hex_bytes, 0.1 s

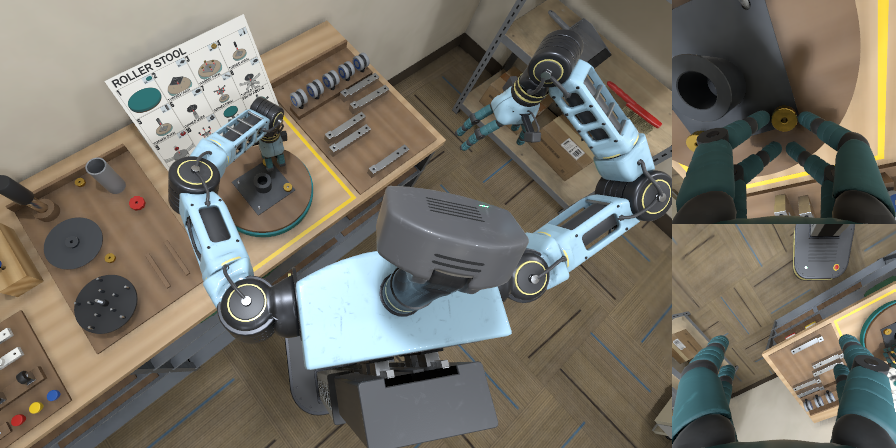R 400 669 470, 0 100 0, -99 0 -16, 112, tips 19 -66 131, 19 66 131, -19 66 131, -19 -66 131. L -104 1012 584, 0 100 0, -36 0 93, 29, tips 18 23 131, 19 -23 131, -19 -10 128, -19 10 128. Base. Camera 1861, 8 93 35, 100 -9 0

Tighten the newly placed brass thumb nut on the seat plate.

8008008008008008000008008008008008008008008008008008008008008347FF7FD7F5547BAC8008008008008108008007CE80F800832810800800800
